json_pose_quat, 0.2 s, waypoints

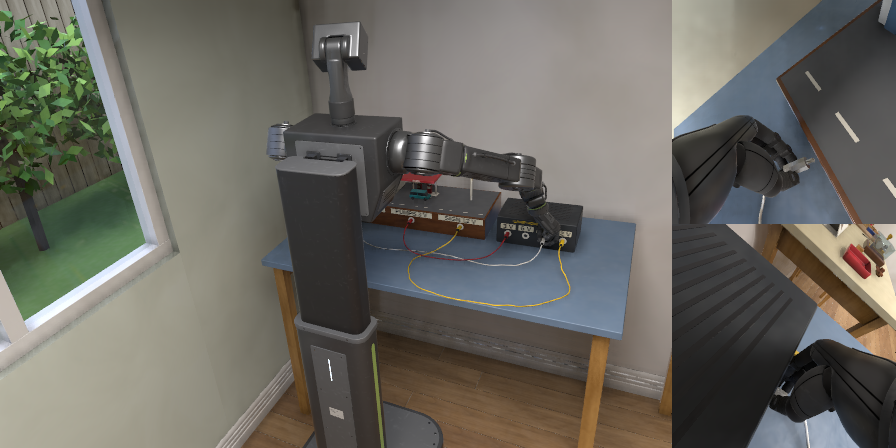R 560 -436 847, 7 25 -97, -3 -97 -25, 8, tips 11 28 104, 19 48 105, 4 49 104, -8 36 47, -18 35 42. L 538 243 849, 5 -41 -91, 19 -89 41, 8, tips 12 -28 105, 20 -47 106, 6 -49 105, -8 -36 47, -18 -35 42. Base. Camera -1128 -675 1806, 76 47 -46, 48 -87 -11
{"right": {"position": [0.560, -0.436, 0.847], "rotation": [0.127, -0.991, 0.019, -0.034], "gripper": 0.008, "thumb": [0.011, 0.028, 0.104], "index": [0.019, 0.048, 0.105], "middle": [0.004, 0.049, 0.104], "ring": [-0.008, 0.036, 0.047], "little": [-0.018, 0.035, 0.042]}, "left": {"position": [0.538, 0.243, 0.849], "rotation": [0.210, 0.973, 0.099, 0.007], "gripper": 0.008, "thumb": [0.012, -0.028, 0.105], "index": [0.020, -0.047, 0.106], "middle": [0.006, -0.049, 0.105], "ring": [-0.008, -0.036, 0.047], "little": [-0.018, -0.035, 0.042]}, "base": [0.000, 0.000, 0.000]}

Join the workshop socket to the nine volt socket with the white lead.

{"right": {"position": [0.561, -0.435, 0.847], "gripper": 0.000, "thumb": [0.016, 0.049, 0.096], "index": [0.018, 0.036, 0.100], "middle": [0.004, 0.040, 0.100], "ring": [-0.009, 0.036, 0.046]}, "left": {"position": [0.548, 0.244, 0.849], "rotation": [0.210, 0.973, 0.100, 0.010], "gripper": 0.000, "thumb": [0.015, -0.047, 0.097], "index": [0.017, -0.035, 0.101], "middle": [0.005, -0.041, 0.101], "ring": [-0.009, -0.036, 0.047], "little": [-0.018, -0.034, 0.043]}}
